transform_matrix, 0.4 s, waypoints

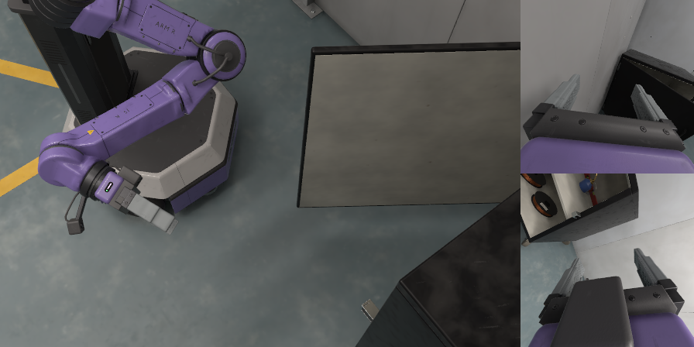R 275 -547 884, 92 -34 -21, 12 -26 96, 94. L 577 357 1066, 91 -40 -7, -39 -92 9, 94. Camera 508 -902 1959, -8 40 -91, 99 15 -2
right matrix: 0.384 0.122 0.915 0.275 0.902 -0.262 -0.344 -0.547 0.198 0.957 -0.211 0.884; gripper: 0.094
left matrix: 0.106 -0.391 0.914 0.577 0.056 -0.916 -0.398 0.357 0.993 0.093 -0.075 1.066; gripper: 0.094

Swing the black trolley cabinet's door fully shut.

right matrix: 0.442 0.067 0.894 0.293 0.844 -0.368 -0.390 -0.520 0.303 0.928 -0.219 0.855; gripper: 0.052
left matrix: 0.105 -0.391 0.914 0.577 0.056 -0.916 -0.398 0.357 0.993 0.093 -0.074 1.066
